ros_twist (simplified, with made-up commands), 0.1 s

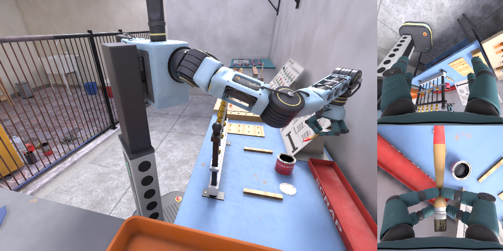R 496 -468 233, -10 1 -99, 6 100 0, 1, tips 19 -9 108, 19 8 108, -19 17 109, -19 -17 107. L 340 438 304, 1 -38 -93, 100 3 0, 112, tips 18 66 131, 19 -66 131, -19 -66 131, -19 66 131. Base. Camera -243 -734 618, 44 77 -47, 86 -51 -3

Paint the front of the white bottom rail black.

right_twist: {linear: {x: 0.006, y: -0.013, z: -0.009}, angular: {x: 0.02, y: 0.01, z: 0.00}}
right_gripper: {position: 0.000}
right_thumb: {thumb_x: 0.000, thumb_y: 0.000, thumb_z: 0.000}
right_index: {index_x: 0.000, index_y: 0.000, index_z: 0.000}
right_middle: {middle_x: 0.000, middle_y: 0.000, middle_z: 0.000}
right_ring: {ring_x: 0.000, ring_y: 0.000, ring_z: 0.000}
left_twist: {linear: {x: 0.006, y: -0.014, z: 0.004}, angular: {x: 0.02, y: 0.01, z: 0.00}}
left_gripper: {position: 0.112}
left_thumb: {thumb_x: 0.000, thumb_y: 0.000, thumb_z: 0.000}
left_index: {index_x: 0.000, index_y: 0.000, index_z: 0.000}
left_middle: {middle_x: 0.000, middle_y: 0.000, middle_z: 0.000}
left_ring: {ring_x: 0.000, ring_y: 0.000, ring_z: 0.000}
cmd_vel: {linear: {x: -0.052, y: 0.073}, angular: {z: 0.00}}
